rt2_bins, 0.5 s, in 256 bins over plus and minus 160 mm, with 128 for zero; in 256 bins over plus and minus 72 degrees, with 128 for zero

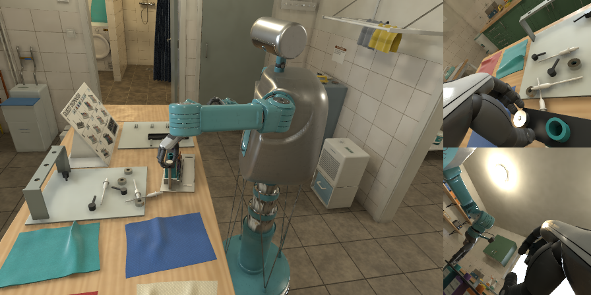R 332 -190 204, 40 84 -37, 16 33 93, 22, tips 17 21 106, 17 72 108, 6 44 74. L 418 203 144, 1 -1 -100, -50 -86 0, 37, tips 15 -21 124, 23 -72 125, 6 -72 125. Base. Camera 143 1079 740, 7 -87 -49, -99 -13 8

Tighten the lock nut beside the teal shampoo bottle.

0 128 128 128 128 128 128 196 128 128 128 128 128 128 128 128 128 128 128 128 128 128 133 158 128 128 128 128 128 128 128 128 128 128 128 128
